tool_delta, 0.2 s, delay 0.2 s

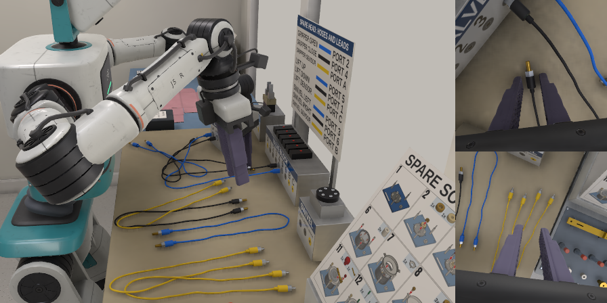R 22 395 730, 19 98 8, 39 0 -92, 27. L 59 643 1242, 7 100 -3, -50 1 -87, 27. Base. Camera 1497, 0 43 90, 100 -1 0

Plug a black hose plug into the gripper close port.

R500500500 L500500500500500500473
